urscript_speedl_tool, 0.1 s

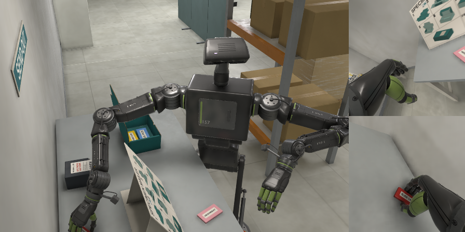R -354 1105 913, -2 100 -1, -62 -2 -78, 37, tips 15 24 123, 21 75 125, 4 78 125, -13 80 122, -27 82 109. L 332 948 913, -7 97 -23, 69 21 70, 73, tips 15 -3 125, 21 -90 126, 4 -91 125, -13 -91 121, -28 -93 108. Base. Camera 1119, -1 53 85, 100 1 0

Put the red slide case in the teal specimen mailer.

speedl(in_tool([0.000, 0.000, 0.000, 0.00, 0.00, 0.00]), a=5) # right
rq_move(113) # right
set_thumb([0.002, -0.028, 0.002]) # right
set_index([0.000, 0.000, 0.000]) # right
set_middle([0.000, 0.000, 0.000]) # right
set_ring([0.000, 0.000, 0.000]) # right
set_little([0.000, 0.000, 0.000]) # right
speedl(in_tool([0.000, 0.000, 0.000, 0.00, 0.00, 0.00]), a=5) # left
rq_move(59) # left
set_thumb([0.000, 0.000, 0.000]) # left
set_index([0.000, 0.000, 0.000]) # left
set_middle([0.000, 0.000, 0.000]) # left
set_ring([0.000, 0.000, 0.000]) # left
set_little([0.000, 0.000, 0.000]) # left
set_base([0.000, 0.000, 0.00])
